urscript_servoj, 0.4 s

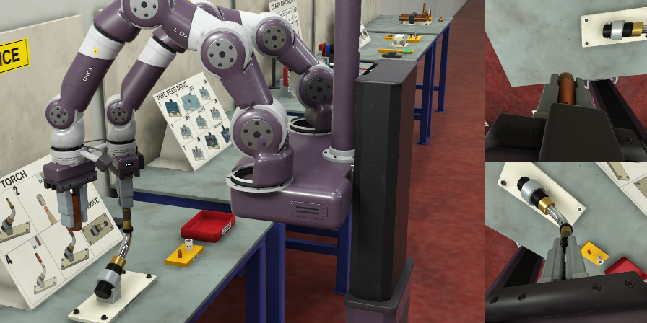R joints -29 41 24 78 0 37 162, 456 35 1018, 0 0 -100, 74 -68 0, 8. L joints 16 22 23 101 0 33 -33, 424 292 1083, 0 0 -100, -30 -95 0, 25. Torso joints 857. Base. Camera -404 1474 1668, 34 -88 -32, -93 -36 -1
servoj([-0.5147, 0.7095, 0.4188, 1.3674, -0.0020, 0.6432, 2.8303]) # right
rq_move(233) # right
servoj([0.2754, 0.3925, 0.3970, 1.7702, 0.0018, 0.5788, -0.5833]) # left
rq_move(188) # left
set_torso([0.857])
set_base([0.000, 0.000, 0.0000])

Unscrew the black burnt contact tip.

servoj([-0.5148, 0.6997, 0.4153, 1.3763, -0.0033, 0.6486, 2.5647]) # right
rq_move(254) # right
servoj([0.2749, 0.3810, 0.3990, 1.7695, 0.0016, 0.5874, -0.5826]) # left
rq_move(255) # left
set_torso([0.854])
